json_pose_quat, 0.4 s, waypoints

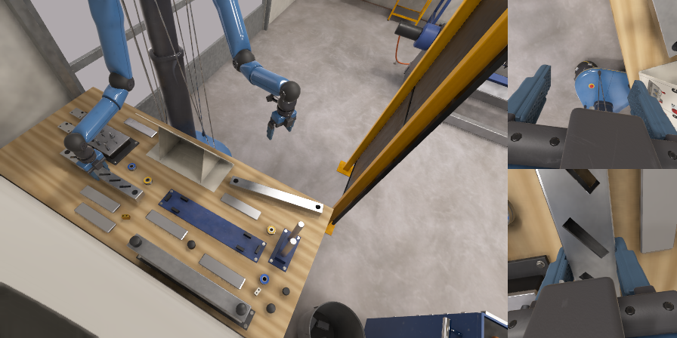R 313 -520 857, 0 0 -100, 50 -87 0, 50. L 623 231 1069, 0 0 -100, 0 -100 0, 94. Base. Camera 1144 -305 1884, -42 34 -84, 52 85 9
{"right": {"position": [0.313, -0.520, 0.857], "rotation": [0.001, -0.966, -0.258, -0.002], "gripper": 0.050}, "left": {"position": [0.623, 0.231, 1.069], "rotation": [0.000, -1.000, 0.000, 0.001], "gripper": 0.094}, "base": [0.000, 0.000, 0.000]}

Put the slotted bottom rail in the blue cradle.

{"right": {"position": [0.297, -0.574, 1.000], "rotation": [0.001, -0.962, -0.273, -0.003], "gripper": 0.035}, "left": {"position": [0.622, 0.231, 1.069], "rotation": [0.000, -1.000, 0.000, 0.000]}, "base": [0.000, 0.000, 0.001]}
